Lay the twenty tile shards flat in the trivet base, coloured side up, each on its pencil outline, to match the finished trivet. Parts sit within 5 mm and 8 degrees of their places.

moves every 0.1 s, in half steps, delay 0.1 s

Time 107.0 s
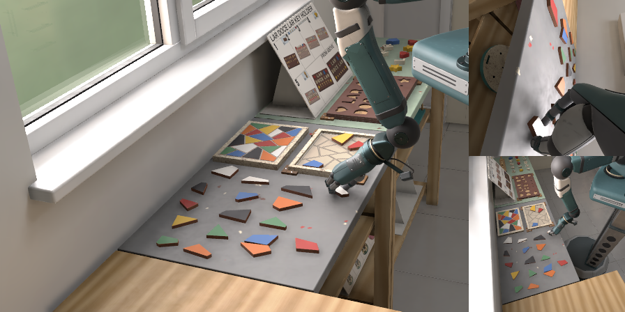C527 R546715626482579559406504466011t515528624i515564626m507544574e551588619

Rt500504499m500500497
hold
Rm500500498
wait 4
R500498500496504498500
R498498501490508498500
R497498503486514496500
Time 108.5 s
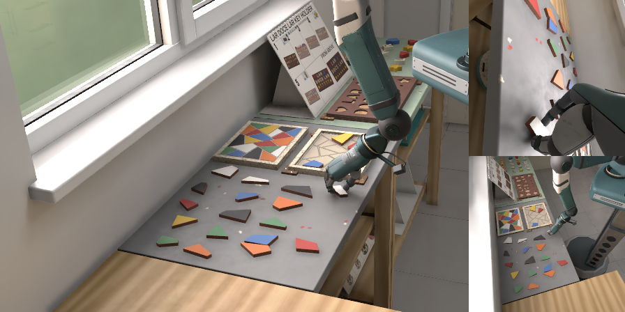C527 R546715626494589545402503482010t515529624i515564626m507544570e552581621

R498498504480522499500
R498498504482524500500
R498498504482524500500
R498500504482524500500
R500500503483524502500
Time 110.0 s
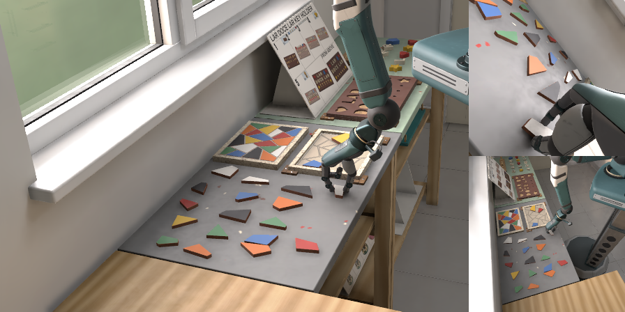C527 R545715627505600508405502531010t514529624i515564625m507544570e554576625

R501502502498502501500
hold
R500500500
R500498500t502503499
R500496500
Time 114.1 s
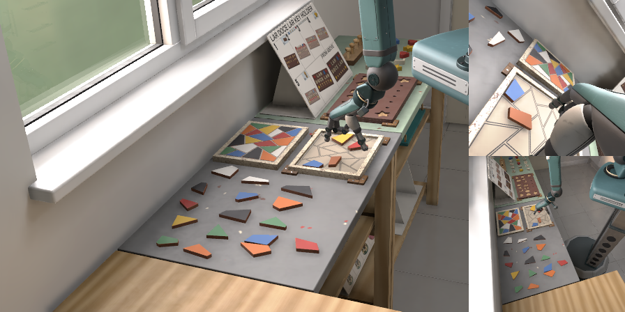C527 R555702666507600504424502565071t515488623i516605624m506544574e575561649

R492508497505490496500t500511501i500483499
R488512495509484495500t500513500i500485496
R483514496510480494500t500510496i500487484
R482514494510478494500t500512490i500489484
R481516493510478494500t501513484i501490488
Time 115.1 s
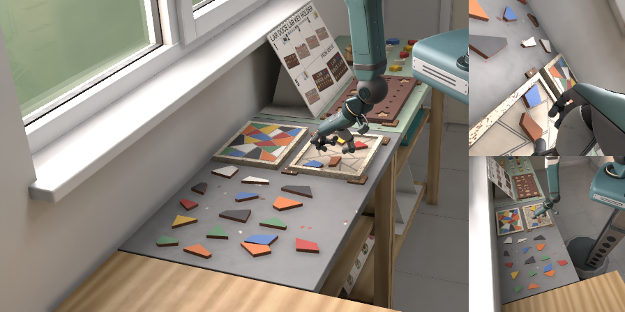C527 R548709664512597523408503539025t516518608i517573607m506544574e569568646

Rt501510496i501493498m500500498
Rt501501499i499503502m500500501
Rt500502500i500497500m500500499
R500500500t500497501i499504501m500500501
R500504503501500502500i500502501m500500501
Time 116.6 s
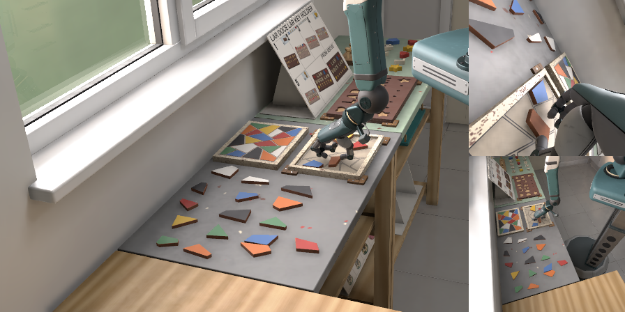C527 R548715666511596526407500537020t517523606i517571608m506544574e568575647

R502510499
R502508499
hold
R498502501
R498504501
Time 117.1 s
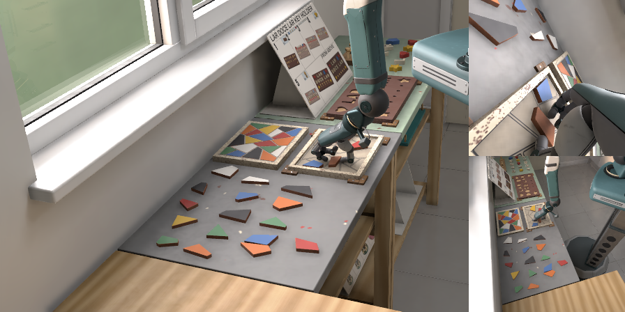C527 R548717666511596526407500537020t517523606i517571608m506544574e568577647

R500504500
R500500500
Ri499502500
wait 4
Rt501505500i501496500
hold
Ri501495500
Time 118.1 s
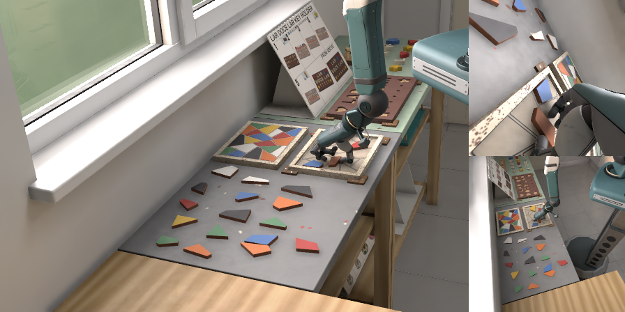C527 R548717666511596526407500537019t517523606i517572607m506544574e568577647

Ri500496500
Ri500496500
Rt500501500i500496500
Rt500502500i500496500
Rt500503500i500496500
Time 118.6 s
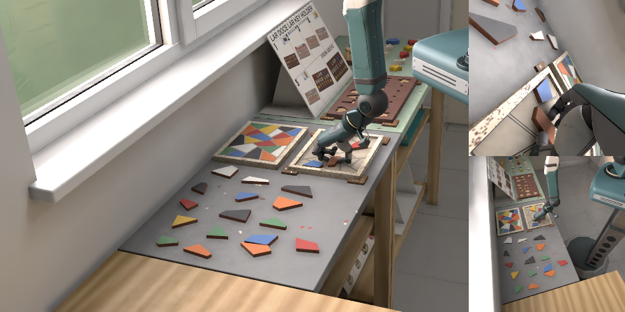C527 R548717666511596526407500537011t518528606i518565607m506544574e568577647

Rt500500499i500499500
R503502500t500501499i500498499m500500497
hold
Rt500503499i500497499m500500497
Rm500500497
Rm500500497
Rm500500497
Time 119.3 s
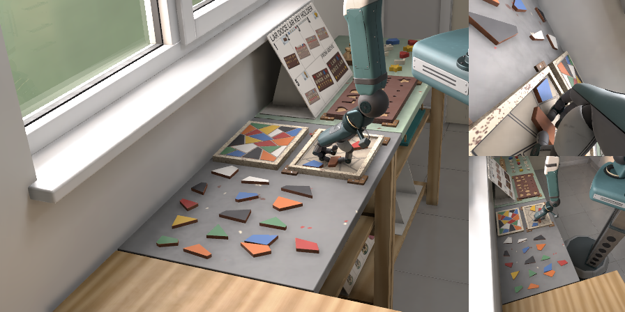C527 R548717666511596526407500537010t517529606i518564607m506544570e568577647

Rm500500497
hold
hold
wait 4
R500502503504496499500
R500502503509492498500
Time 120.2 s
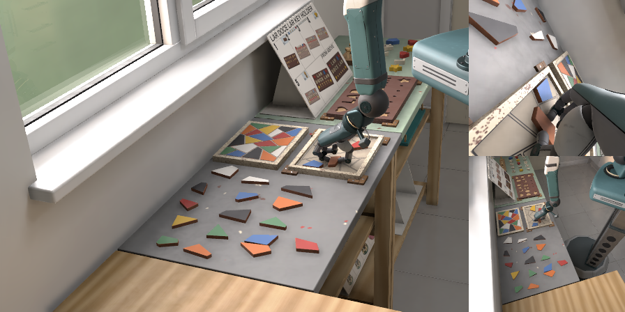C527 R548717666511596526407500537010t518529606i518564608m506544566e568577647

R501502504512486495500
R501500507515484495500
R502500509519482494500
R502500509522480494500
R502500506523480496500
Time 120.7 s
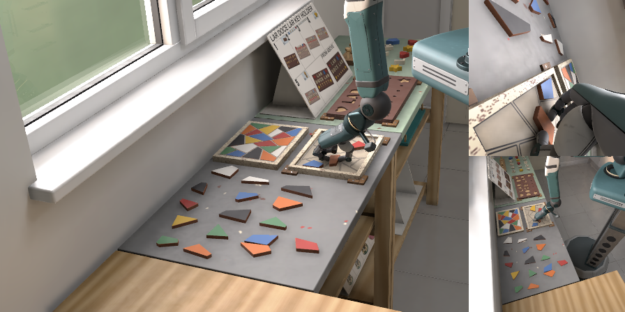C527 R548717668510591541403500523010t518529606i518564608m506544566e568579647

R502502506523480496500
R502502506523482496500
R501502507524482497500
R502502506523484499500
R501502504521486500500
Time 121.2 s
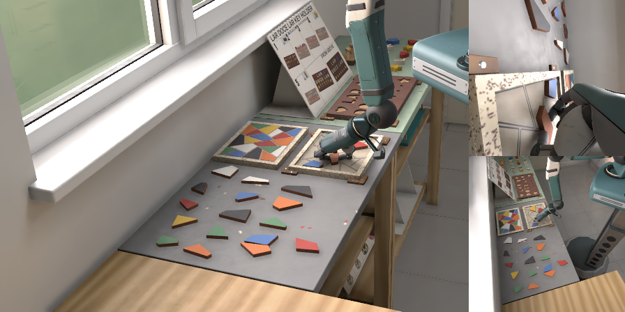C527 R548716670504579561400500506010t518529606i518564608m506544566e568584647

R501502504518490500500
R501500504514492501500
R501500502508496501500
hold
hold
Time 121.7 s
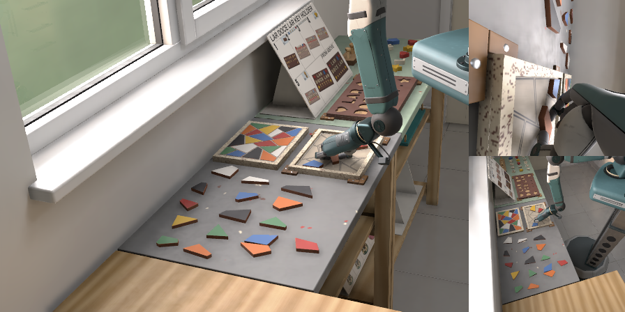C527 R548716671499571570400500498010t518529606i518564608m506544566e568588647

R500498500
R498494501
R498492501
R500490500
hold
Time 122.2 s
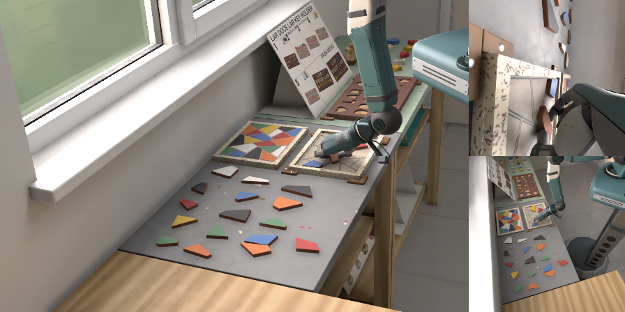C527 R548715671499571570400500498010t518529606i518564608m506544566e568587647

hold
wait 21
Rt500501500i501496498
hold
hold
hold
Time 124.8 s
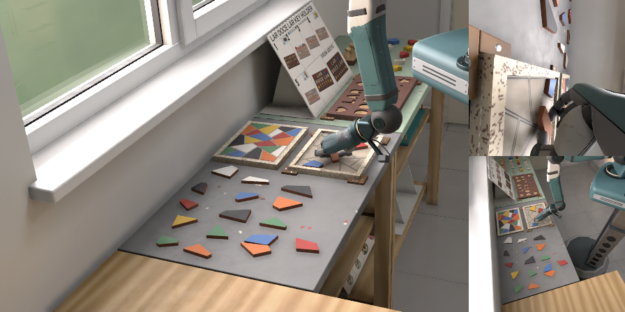C527 R548714671499571570400500498010t518529607i518564608m506544566e568587647

hold
hold
hold
hold
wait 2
R501498502494504500500
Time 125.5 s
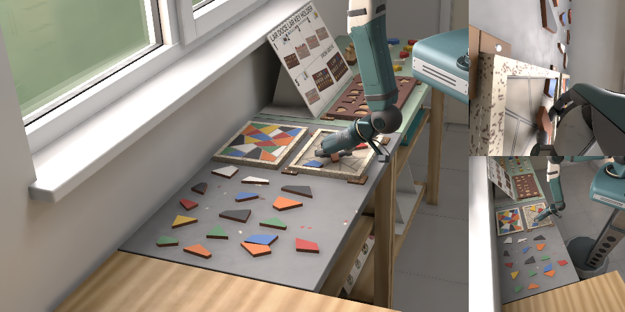C527 R548714671499571570400500498010t518529607i518564607m506544566e568587647

R500496503489506499500
R498494501484510500500
R498494501479514500500
R500492503474518501500
R500492503473520502500
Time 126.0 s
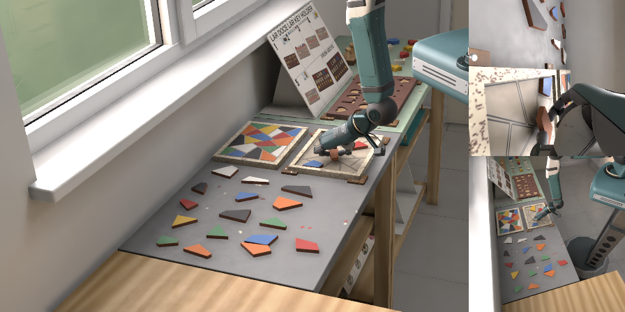C527 R548713671505580559400500507009t518529607i518563607m506544566e568582647

R500492503474522504500
R500494503474524504500
R500494503476524505500
R500494503477526507500
R500494503477526507500
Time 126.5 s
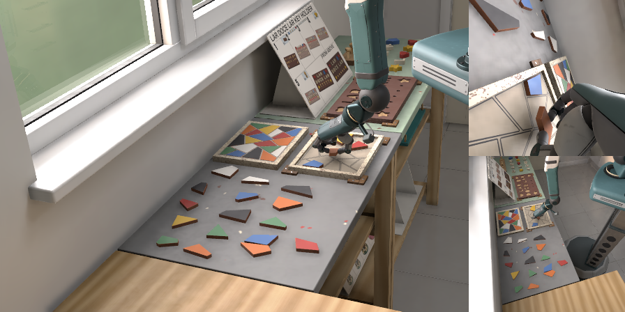C527 R548712671511592537404500529009t518529607i518563607m506544566e570575648

R500496503478526508500
R500496503479528510500
R500496503479528510500
R498496501482528510500
R498496501484528512500
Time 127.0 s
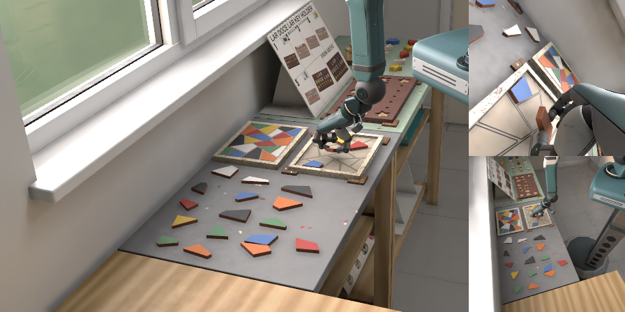C527 R548711671510598515415500553009t518529607i518563607m506544566e571571649

R501496502484528512500
R501496502485528513500
R500496503486528515500
R500498503486528515500
R501498502486528515500
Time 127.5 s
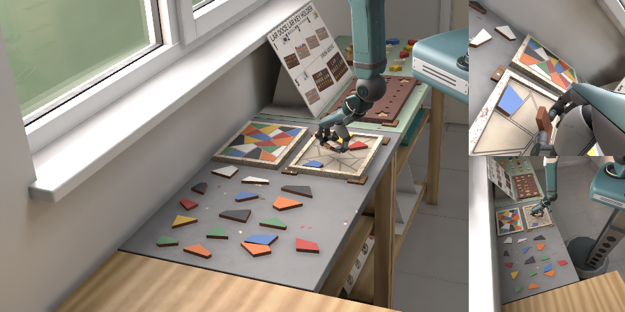C527 R547710671499600499432500574009t518529607i518563607m506544566e573570650

R501498502488528516500
R501498502489528518500
R503500500489528518500
R503500500490528519500
R501500502491528521500
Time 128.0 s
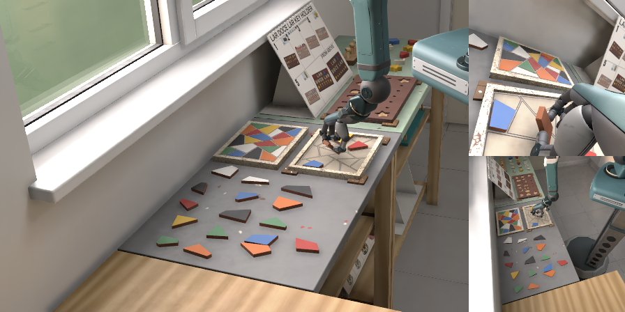C527 R547710670481598490455500589009t518529607i518563607m506544566e574571651

R501500502491526521500
R501500502493526522500
R500500500494526524500
R500500500494524524500
R501500502495522525500
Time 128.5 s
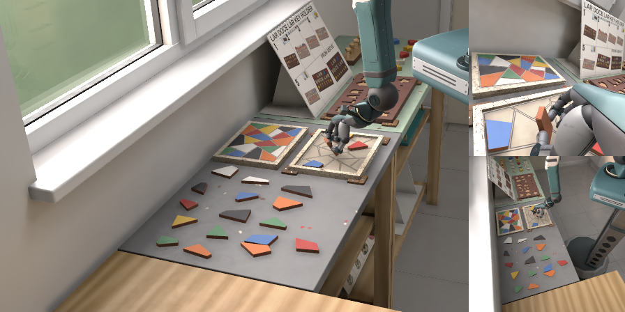C527 R546710671459590490478500597009t518529607i518563607m506544566e574575652

R501502502497522527500
R500502500498522528500
R500502500498520531500
R501502502499518530500
R501502502501516531500
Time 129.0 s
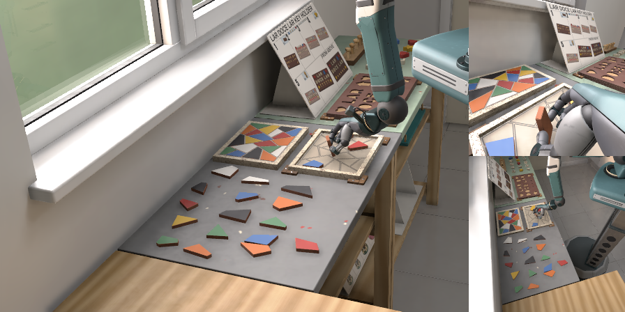C527 R545709671435576498498500600009t518529607i518563607m506544566e574583653

R500502503502516533500
R498502501502514533500
R500502500502512533500
R500502500505510533500
R501502502505508530500
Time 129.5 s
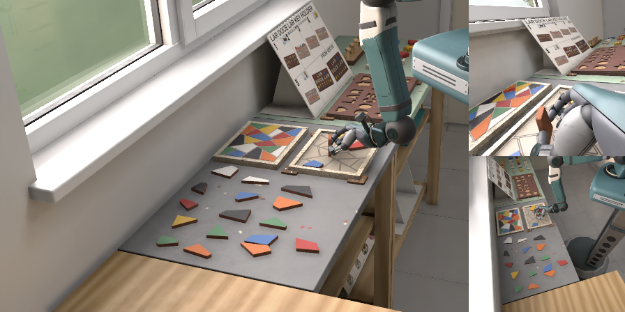C527 R544709672416553509511500599009t518529607i518563607m506544566e574596652

R501502502502506527500
R501502502503504521500
R500502500503504516500
hold
R500500500500500503500t500502499i500498500
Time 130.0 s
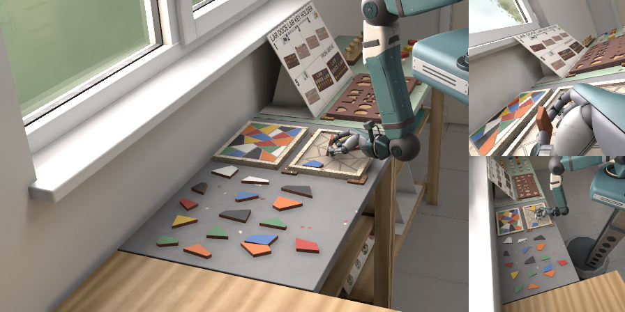C527 R544709672407535514515500599009t518529607i518563607m506544566e576607651

hold
hold
R501502502
R501506502
R500510500
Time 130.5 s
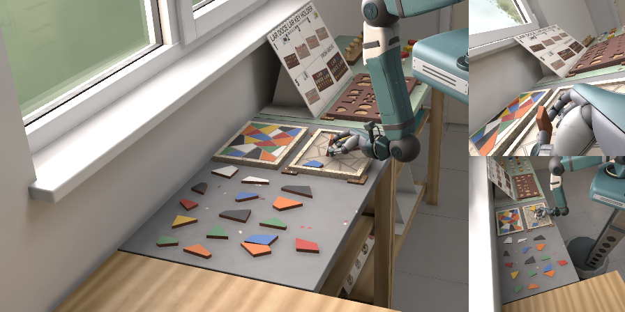C527 R544709672407534514515500599009t518529607i518564608m506544566e576608650

R500510500
R503508500499500498500
R504504499
R504502499500500497500
R506500500499500496500
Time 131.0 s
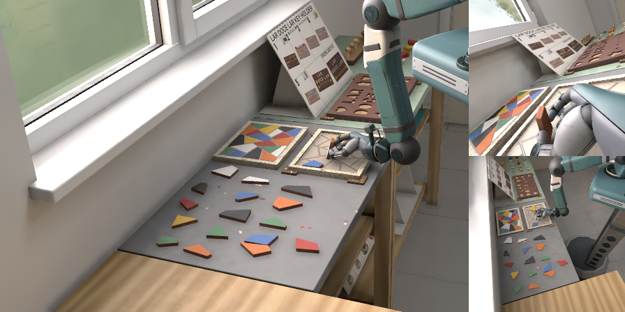C527 R544711672407535514515500599009t518529607i518564608m506544566e576610650

R506500500499500496500
R504500499499500496500
R504502499499500496500
R504502499
R504502499500500497500
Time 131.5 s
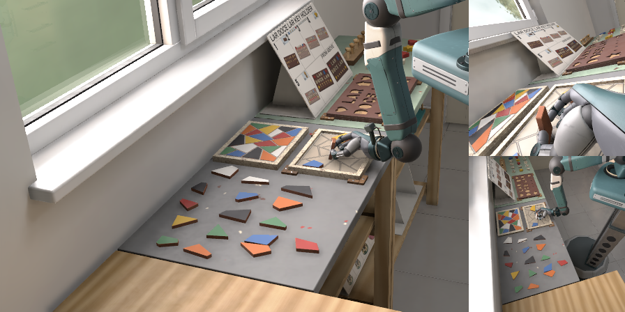C527 R546712672409539514516501599009t518529607i518564608m506544566e577608651

R504502499500500494500
R504502499
R504504499499500496500
hold
hold
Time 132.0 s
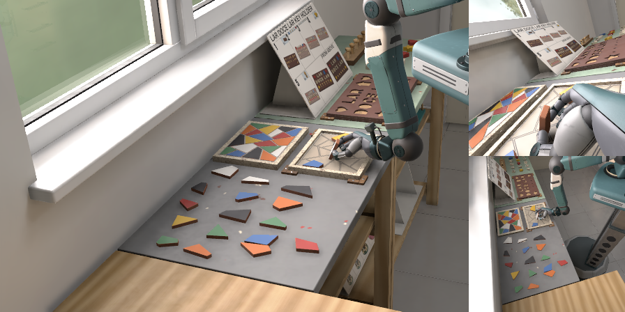C527 R547712672410542514515500599010t518529607i518564608m506544566e577607651

hold
Rt500501499i500498499
Rt500499500i500499500
Rt500498500i500502500
R501500502t499495501i499504500
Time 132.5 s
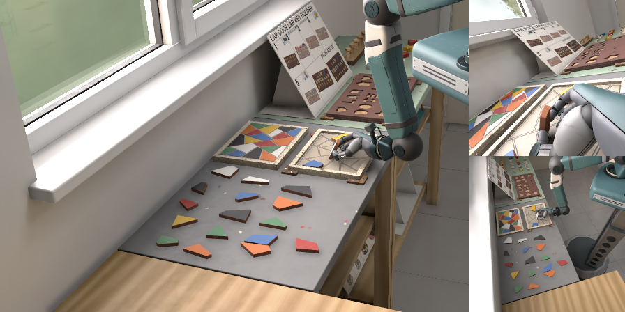C527 R547712672410542514515500599010t519529607i518564608m506544566e577607651

Rt499490501i499511499m500500502
Rt498490500i499511499m500500505
R500500500t498494499i499507500m500500506
Rt499498499m500500505
Rm500500503
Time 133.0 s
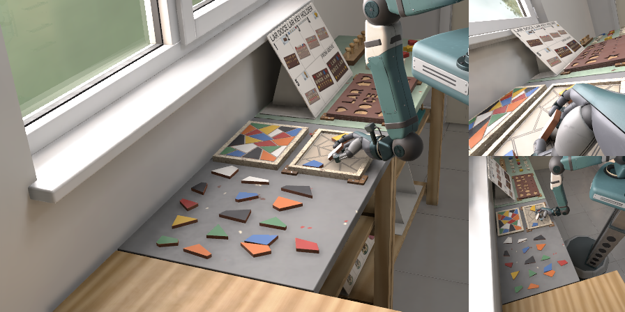C527 R547713672411542514515500599026t516518607i516576608m506544571e577607651

Rm500500502
R503498500
R507494499
R511490498500502500500
R513488497
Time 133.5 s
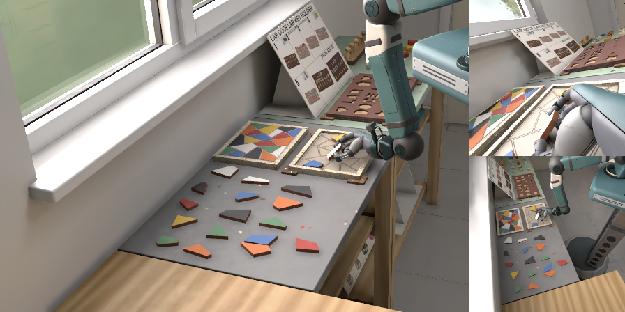C527 R548712672411542514516500599026t516518606i516576608m506544574e577607652

R511492498500502500500
hold
hold
hold
hold
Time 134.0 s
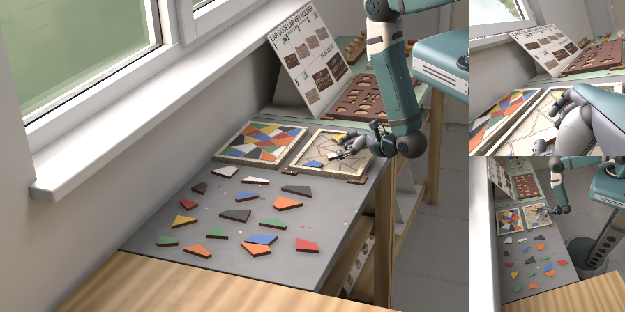C527 R550710672411542515517500599026t516518606i516576608m506544574e578606653

R500496500498498491500
R498492501497496481500
R497490503496492474500
R498492501497490469500
R498490501497488469500
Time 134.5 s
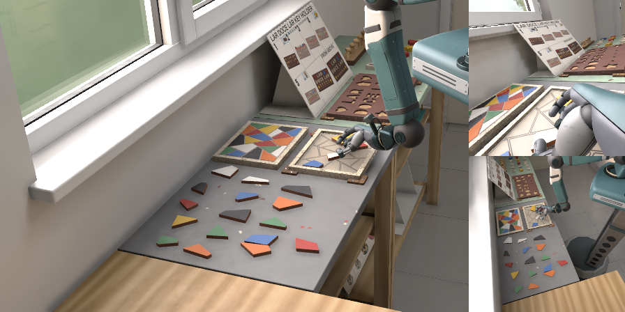C527 R550709672418556511513500599026t516518606i516576608m506544574e577599654

R497490503497486466500
R496492501498484467500
R496492501499482469500
R496494501499482469500
R497494503499480469500
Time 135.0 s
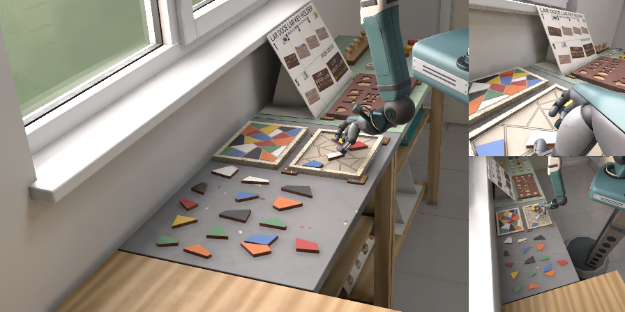C527 R550708672437578499498500600026t516518606i516576608m506544574e576584655

R497494503501478470500
R494494502503478473500
R494496502505476475500
R496498501506474474500
R497498500505474475500
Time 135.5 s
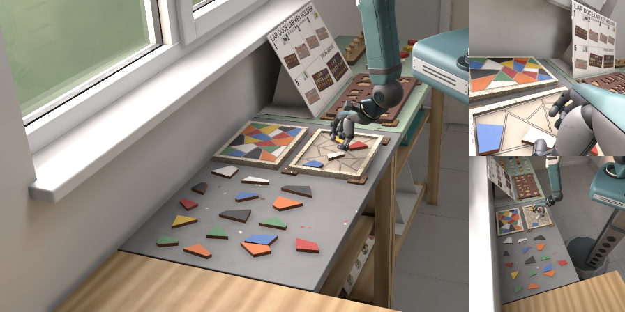C527 R549708672461592491477500597026t516518606i516576608m506544574e576574654

R496496501506474476500
R496498501509472479500
R496498501509472479500
R494498500510472481500
R496498498511470482500
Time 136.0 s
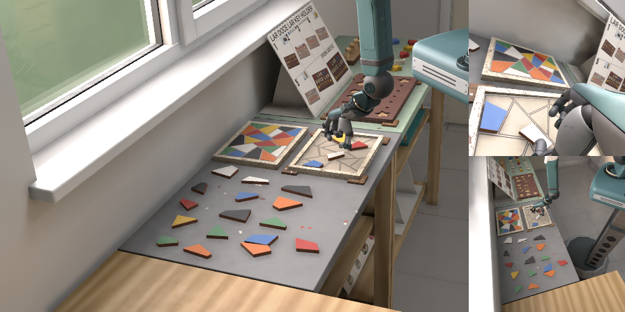C527 R549707672484598491453500588026t516518606i516576608m506544574e576568652

R497498497511470482500
R499498498511470482500
R497500500512472484500
R496500498514472485500
R497500497515470487500
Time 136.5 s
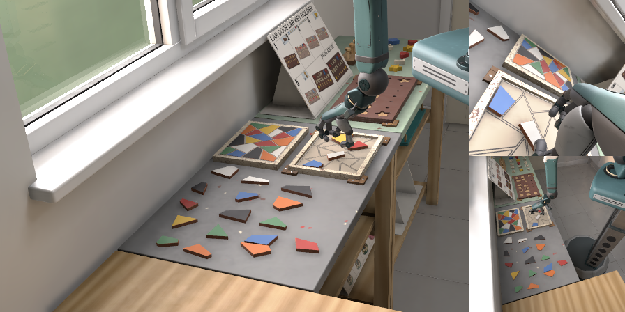C527 R549707672501600501431500572026t516518606i516576608m506544574e575567651

R499500496515470487500
R500502497515472487500
R500502497516472488500
R499500496519472489500
R499500496521472490500
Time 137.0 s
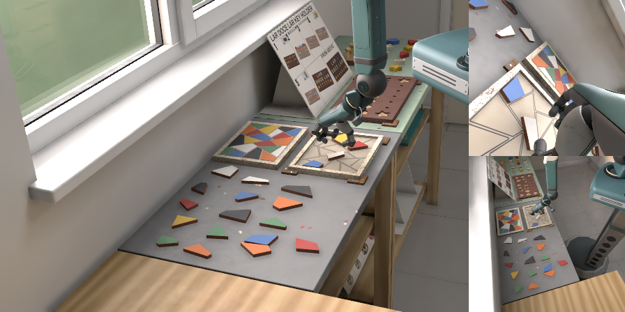C527 R549707672511598518413501550026t516518606i516576608m506544574e573567649

R500502497521472490500
R500504497522472492500
R500504497522474492500
R502504496523474493500
R502504496524476495500
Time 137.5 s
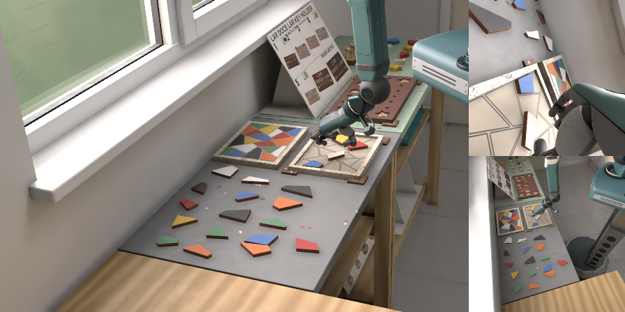C527 R549708672512591540403501526026t516518606i516576608m506544574e571570648

R503504497526476496500
R503504497529478496500
R502504496527480498500
R502506496523484499500
R502506499520488499500
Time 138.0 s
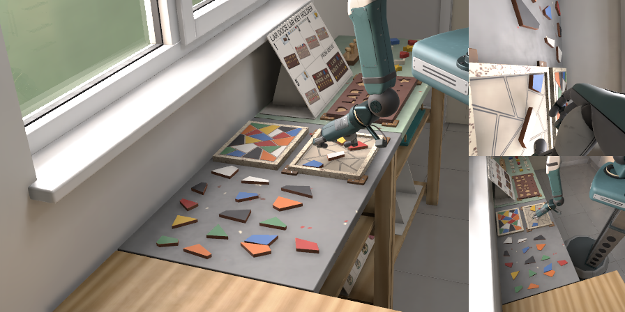C527 R550708672504577563400501505026t516518606i516576608m506544574e569576648

R502504499513492499500
hold
R500500500500500500500
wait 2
Rt500499504i499503506
Rt502491513i498512514
Rt502481517i499523516
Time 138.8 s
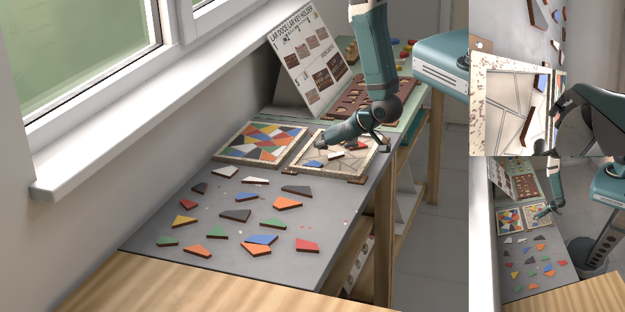C527 R550709672501573569400501501027t516518607i516576609m506544574e569580648

Rt497475512i500525509
Rt498479505
Ri501507499
hold
Rt500498499
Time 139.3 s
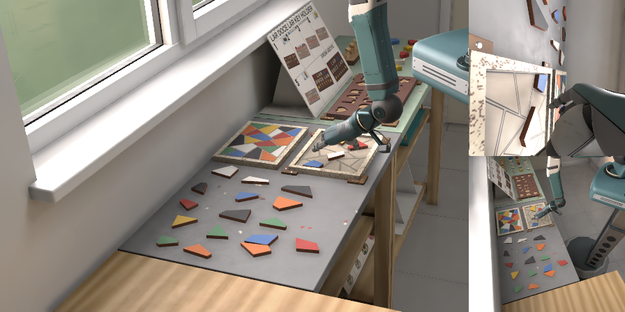C527 R550709672501573569400501501069t516490624i515605624m506544574e569580648

hold
hold
hold
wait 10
R500502500t499518502i500482502
hold
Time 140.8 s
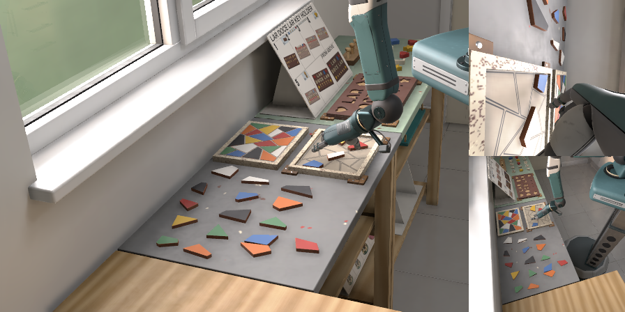C527 R550709672501573569400501501072t516488623i515606624m506544574e569580648

R500504500t500516501i500484501
R500504500t500512500i500489500
Rt500505500i500495500
Rt501519499i501481499m500500498
R500500500t500506500i500496500m499500500
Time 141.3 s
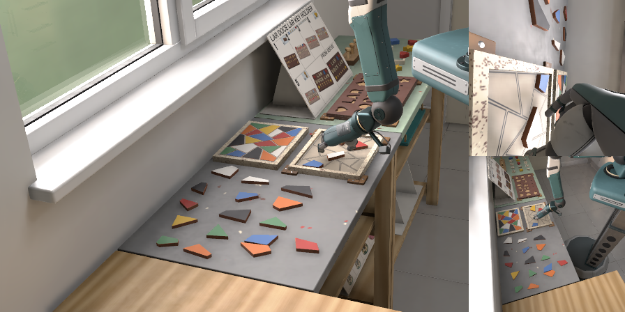C527 R550710672501573569400501501039t515510624i515583626m506544574e569581648

Rt501518498i501485498m500500498
Rt499494500i499507500m500500501
Rt500493500
hold
Ri500504500m500500501
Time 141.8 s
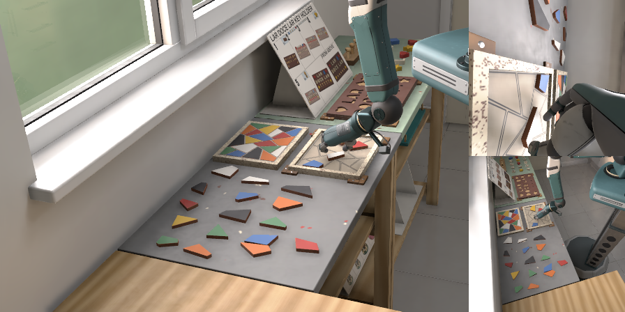C527 R550710672501573569400501501028t515517624i515577625m506544573e569581648

hold
R500502500
R499506498503498500500
R497508497
R500510497
